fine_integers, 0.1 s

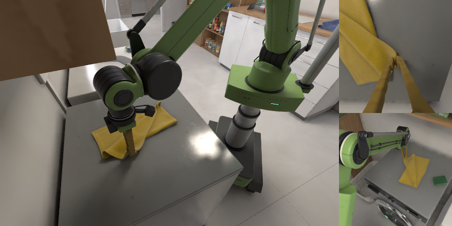R 720 -458 50, -2 -7 -100, 58 81 -7, 2. Camera 943 -226 496, -67 -27 -69, -36 93 -1
71969,-45822,5014,9585,29830,-1169,245

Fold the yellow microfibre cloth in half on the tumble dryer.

71497,-47966,7747,7695,29545,-1885,0
